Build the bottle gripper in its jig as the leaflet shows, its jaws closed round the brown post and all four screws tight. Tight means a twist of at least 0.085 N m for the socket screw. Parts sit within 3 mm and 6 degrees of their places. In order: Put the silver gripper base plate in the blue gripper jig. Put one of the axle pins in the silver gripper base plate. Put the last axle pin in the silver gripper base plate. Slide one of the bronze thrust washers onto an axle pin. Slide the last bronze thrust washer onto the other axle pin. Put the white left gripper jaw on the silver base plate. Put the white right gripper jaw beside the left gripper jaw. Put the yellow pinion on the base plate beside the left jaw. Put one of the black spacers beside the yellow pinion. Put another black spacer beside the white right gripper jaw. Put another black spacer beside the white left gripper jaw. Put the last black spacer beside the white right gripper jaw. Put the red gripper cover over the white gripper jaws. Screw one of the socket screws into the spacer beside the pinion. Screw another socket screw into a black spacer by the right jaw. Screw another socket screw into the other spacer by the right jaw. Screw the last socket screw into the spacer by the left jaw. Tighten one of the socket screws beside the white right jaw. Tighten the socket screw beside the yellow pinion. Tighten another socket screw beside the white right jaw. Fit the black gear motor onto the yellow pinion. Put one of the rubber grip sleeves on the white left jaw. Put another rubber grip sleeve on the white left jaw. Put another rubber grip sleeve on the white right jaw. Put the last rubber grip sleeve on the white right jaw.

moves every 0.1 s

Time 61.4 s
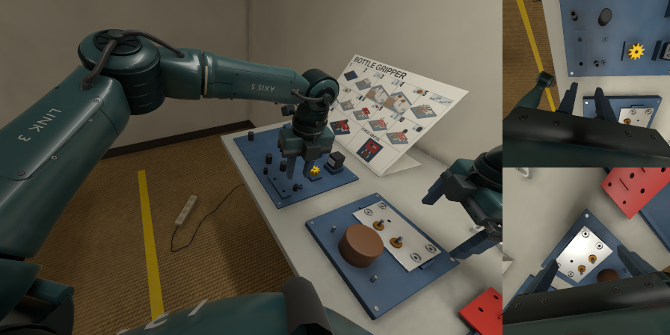C542 R597588304499600499478499403110e635532240 L531588341500600500599500517032e460520320 E512542

E467500
E447500
E443500
E460500
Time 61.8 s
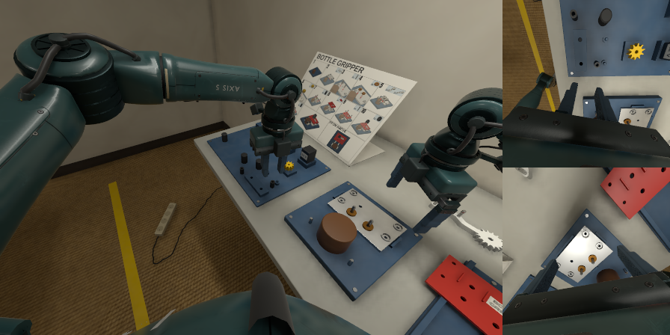C542 R583588319499600499495499400110e631532262 L511588345500600500594500533032e445520312 E502542

hold
hold
hold
hold
hold
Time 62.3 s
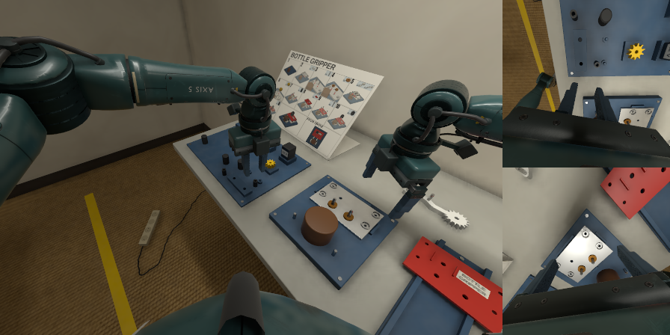C542 R577588325499600499502499400110e628532272 L503588345500600500592500540032e439520307 E498542

hold
R500496500 L499496500
R502492500500501500500 L498491499
R509489501500506500500 L490485497
R519490502500512500500 L480483494
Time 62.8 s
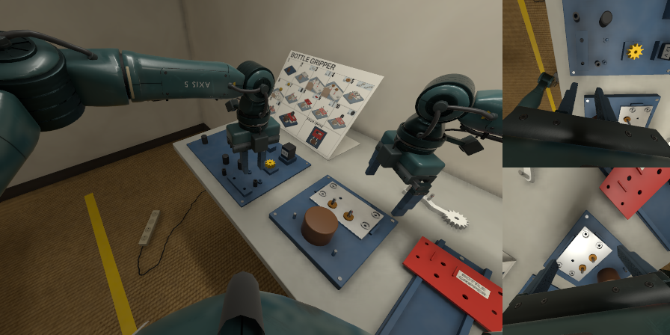C542 R578585325499600499498498400110e629532271 L501585344500600500592500540032e437518307 E498542

R534497504500518500500 L465487489
R546505506500523500460 L452492485
R554512507500526500460 L442497482
R557516507500526500460 L438499481e443495475
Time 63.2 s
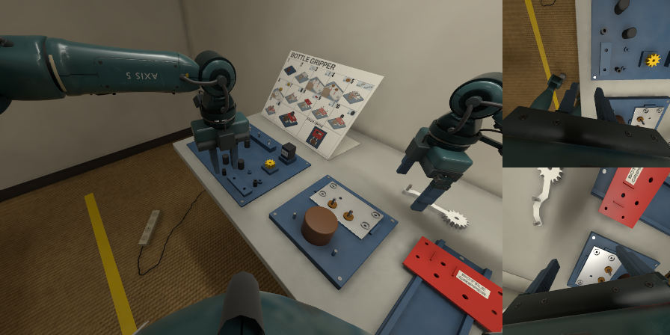C542 R597586327499600499467498406101e632534262 L482580338500600500592500540032e418514301 E498542

R559519507500526499460 L437501481e445498471
R560520507500526499460 L437502480e446502467
R555523507500525499460 L437504480e449507464
R549526506501523500460 L436505481e453509460
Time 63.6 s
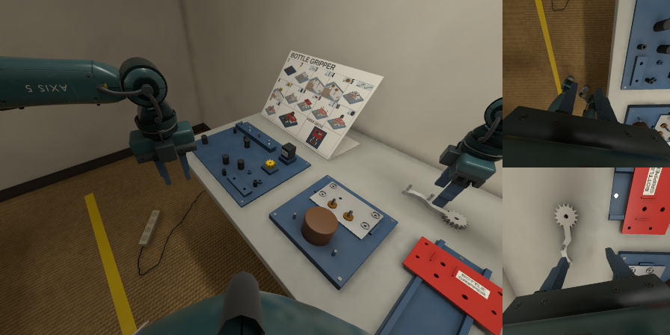C542 R622595330499600498433498425065e634537257 L455581330501600500592499540032e394515287 E498542

R535528505501517500500 L437507481
R521528503500511499500 L439508481
R508523502 L445510483
R502517501 L453511485
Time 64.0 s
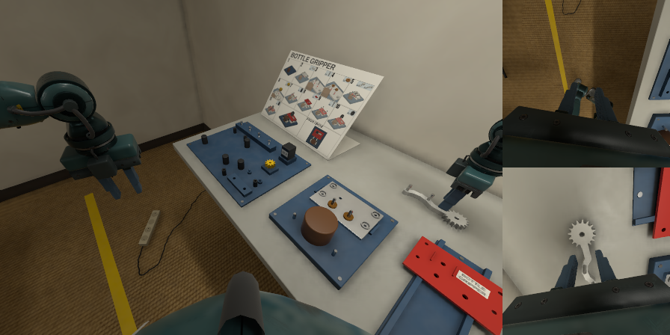C542 R632606331500600498421499439034e634538258 L430585321501600500592499540032e378522268 E498542

R500510501501500500500 L469509490
R500505501 L483506495
R500502500 L493504498
hold
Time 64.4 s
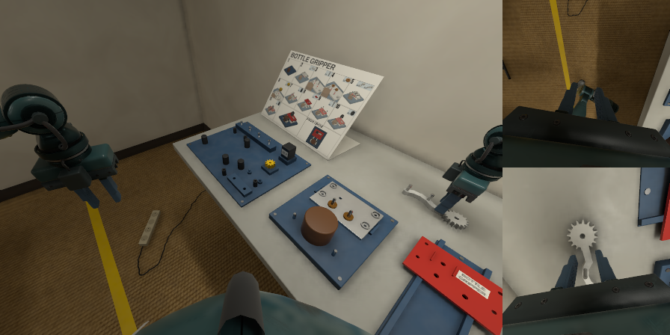C542 R633609331500600499421499439034e634539259 L421587318501600499592500540032e374526261 E498542

hold
hold
R500496500
R500491500
R500487500
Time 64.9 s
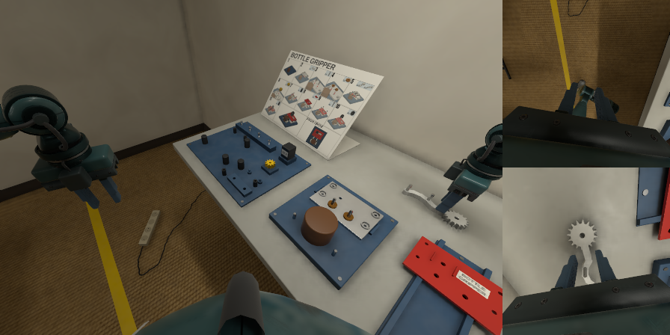C542 R632608331500600499421499439034e634539258 L421588318501600499592500540032e374526261 E498542

R500486500
R499494500499500500500
R499506500
R500513499
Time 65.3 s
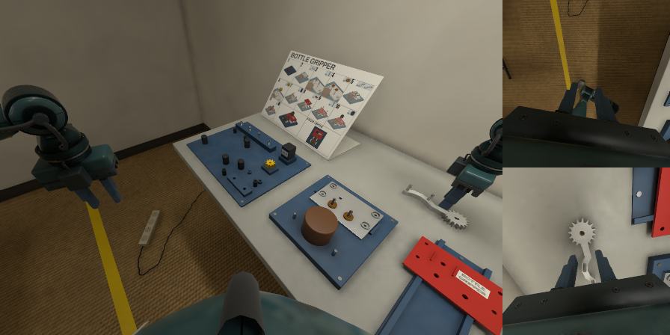C542 R632605331500600498421499439034e634538258 L421588318501600499592500540032e374526261 E498542

R500513500
R500508500
R499504500
R500502500
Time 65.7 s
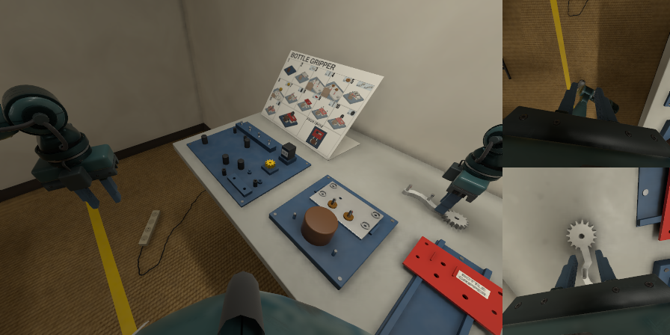C542 R632609331500600498421499439034e634539259 L421587318501600499592500540032e374526261 E498542

hold
hold
hold
R499502500
R499505500
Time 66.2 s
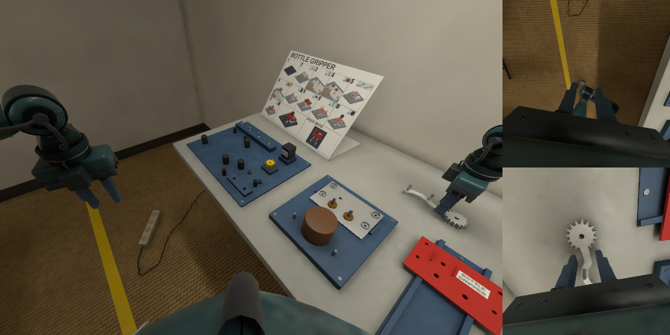C542 R632610331500600499421499439034e634539259 L421587318501600499592500540032e374526261 E498542

R499508500
R500509500
R500507500
R500504500500499500500
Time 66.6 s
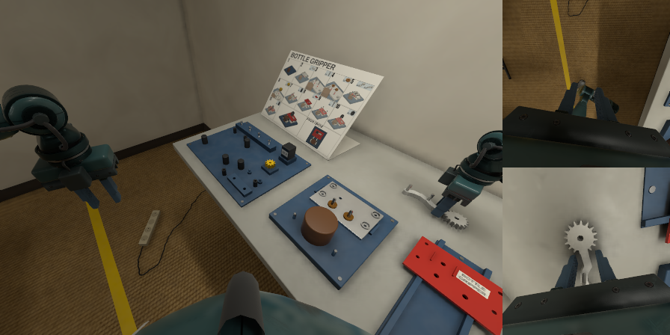C542 R632613331500600498421499439034e633540260 L421587318501600499592500540032e374526261 E498542

hold
hold
R500500500500500500466
hold
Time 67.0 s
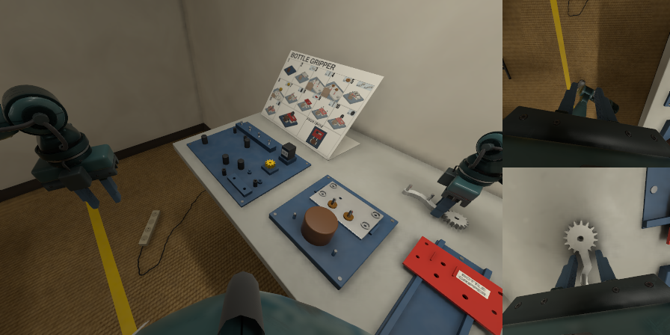C542 R632613331500600498422499438030e633540260 L421587318501600499592500540032e374526261 E498542

hold
hold
hold
hold
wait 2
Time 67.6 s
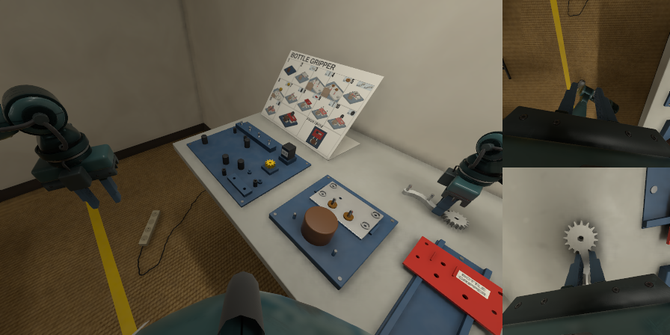C542 R632613331500600498422499438013e633540260 L421587318501600499592500540032e374526261 E498542

R500496500
R499490500
R495483500500496500500
R487478499500490499500
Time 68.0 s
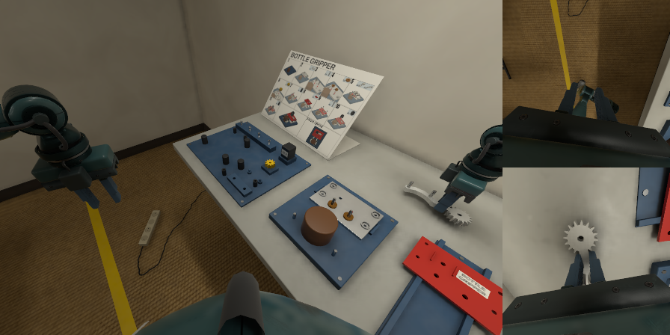C542 R630608331500600498424499435013e634539259 L421587318501600499592500540032e374526261 E498542

R474476498500483499500
R461477498500477500500e500493501 Le500501500
R450480497499474501500e498492507 Le500497499
R444482497499473500500
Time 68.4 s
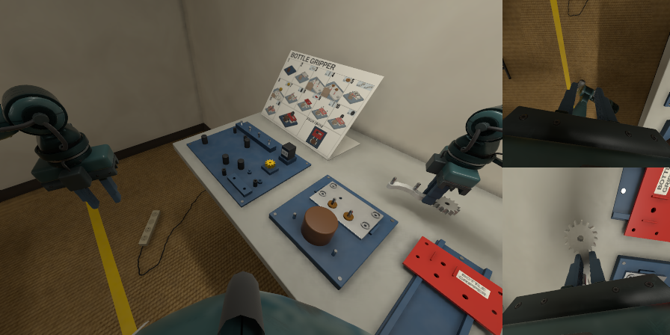C542 R612599330500600498451499413013e633537259 L421587318501600499592500540032e374525261 E498542

R441484497499472500500
R440485497500472501500
R439486497500473501500
R440487497500473501500
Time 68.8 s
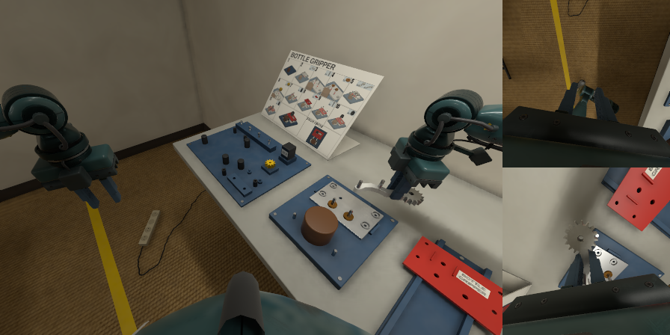C542 R590593329500600499485499401013e630534268 L421587318500600499592500540032e374525261 E498542

R439488497499472500500e483490533
R439489498499472500500e480489535
R442492498500473501500e477490534
R445496497500474501500
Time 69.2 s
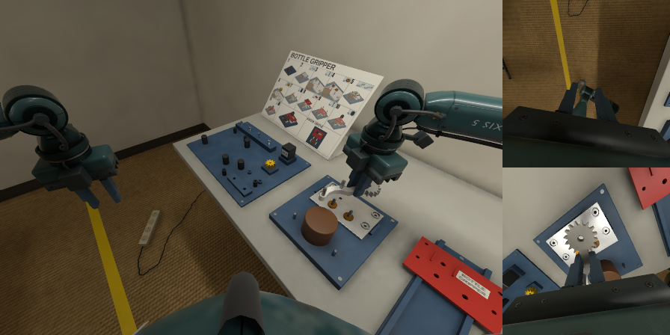C542 R561589328501600498531498405013e621530282 L421588318500600499592500540032e374525261 E498542

R455502497500478501500
R469508498500484501500
R484512500500490501500
R494511500
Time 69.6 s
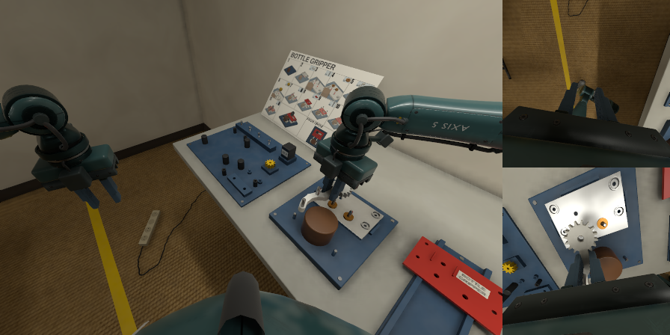C542 R549592328500600498550499414013e614531291 L421587318500600499592500540032e374525261 E498542

R499508500
R500504500500500500500
hold
hold
R500500500
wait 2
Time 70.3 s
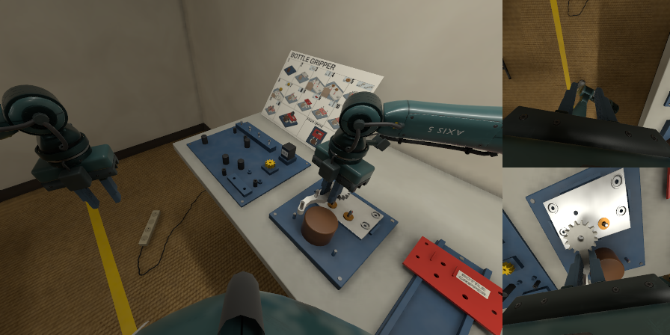C542 R549594328500600498550499414013e614532292 L421587318501600499592500540032e374525261 E498542

R500502500
R500504500501499499500
R499508500
R499512500
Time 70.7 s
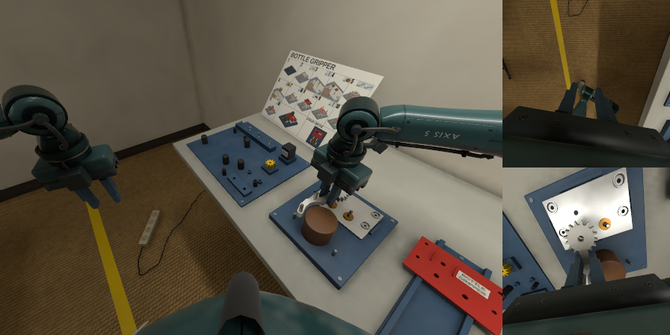C542 R549596328501600499551499414013e613532292 L421587318501600499592500540032e374525261 E498542

R500513500
R500511500
R500507500
R500504500
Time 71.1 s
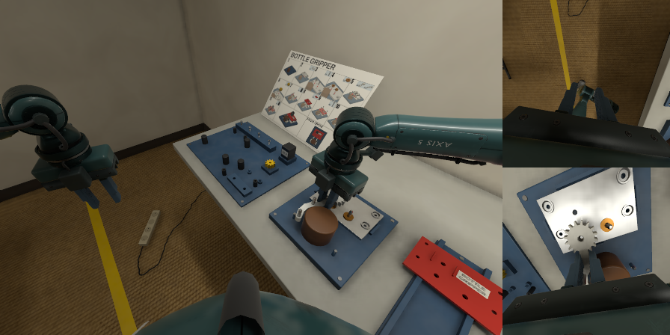C542 R549600328501600499551499414013e613534293 L421587318501600499592500540032e374525261 E498542

R500502500
hold
hold
hold
R500502500
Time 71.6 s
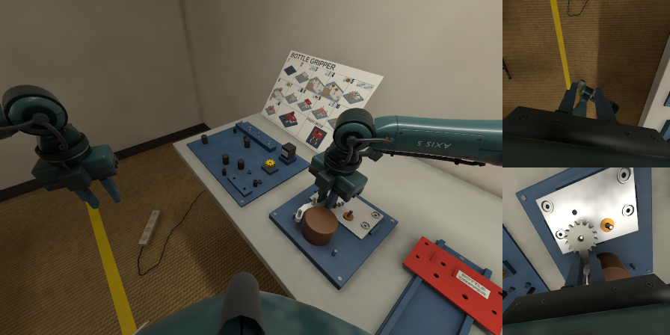C542 R549601328501600499551499414013e613535293 L421587318501600499592500540032e374525261 E498542

R500505500
R500508500
R500509500
R500508500
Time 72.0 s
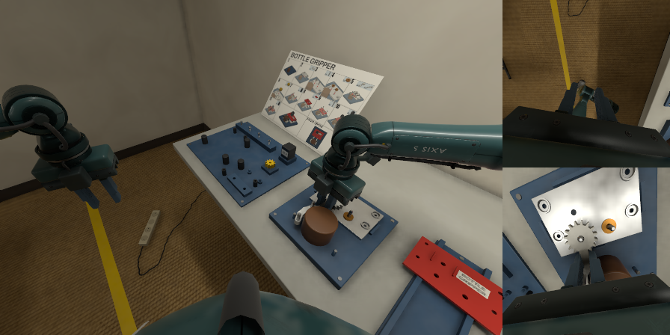C542 R549604328501600499551499414013e613536293 L421587318501600499592500540032e374525261 E498542

R500505500
R500502500
hold
hold
E492500
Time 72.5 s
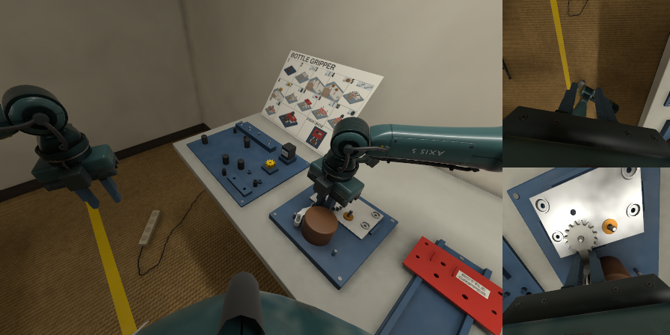C542 R549605328501600499551499414013e613536293 L421588318501600499592500540032e374525261 E498542

E471500
E448500
E436500
E447500
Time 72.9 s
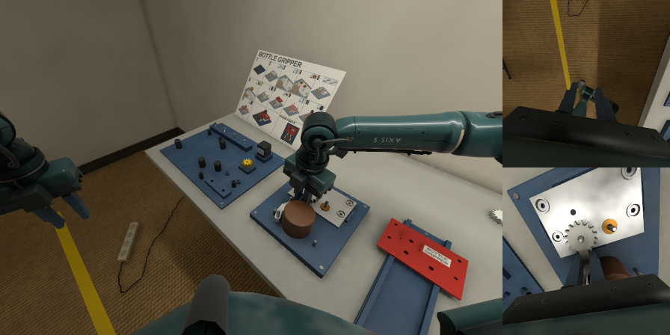C542 R532605334501600500565499424013e600536311 L407588303501600499584500555032e370525239 E488542

hold
hold
hold
hold
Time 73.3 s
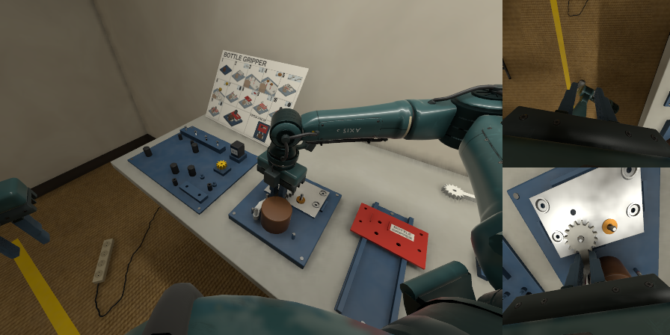C542 R520605337501600500573499431013e591536321 L400588293501600499577500563032e370525225 E482542

hold
hold
R500500500500500500511
R500501500
hold
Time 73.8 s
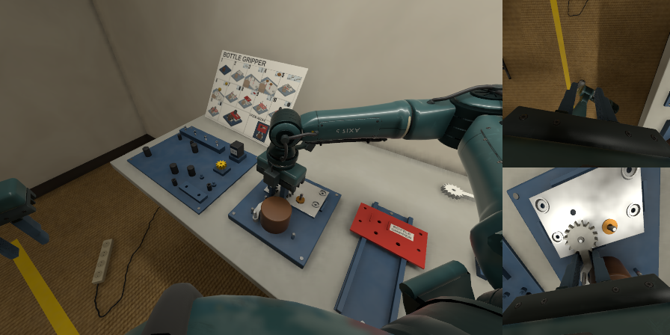C542 R520606337501600500573499431024e591537321 L400587293501600499577500564032e370525224 E482542

hold
hold
R500497500
R500493500
R501483500500501500500
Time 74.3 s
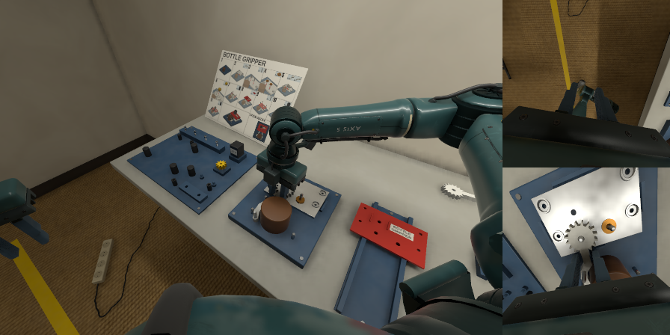C542 R520603337501600500573499431024e591536321 L400587293501600499577500564032e370525224 E482542

R502473500500503500500e501485498
R508469500500511500500
R517471500500522500500
R531479501500534500500
